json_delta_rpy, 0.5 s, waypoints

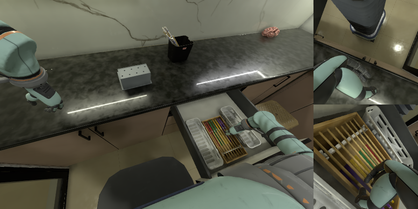R 224 -576 28, 10 -26 -96, 2 96 -26, 6, tips 15 25 90, 15 51 92, 6 37 59. L 430 267 378, 22 74 -63, 24 59 77, 21, tips 13 -23 104, 17 -56 106, 3 -56 105. Base. Camera 161 -24 682, 50 -19 -84, -28 -96 5

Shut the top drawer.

{"right": {"position": {"x": -0.9, "y": 2.7, "z": 16.2}, "grip": 0.08, "thumb": {"thumb_x": 0.0, "thumb_y": 0.6, "thumb_z": 0.0}, "index": {"index_x": -0.3, "index_y": 0.4, "index_z": 0.0}, "middle": {"middle_x": -1.0, "middle_y": 0.0, "middle_z": 2.5}}, "left": {"thumb": {"thumb_x": 0.0, "thumb_y": -0.1, "thumb_z": 0.0}, "index": {"index_x": 0.0, "index_y": -0.1, "index_z": 0.0}, "middle": {"middle_x": 0.0, "middle_y": 0.1, "middle_z": 0.0}}, "base": {"forward": -0.1, "left": -0.1, "turn_left": 0.0}}
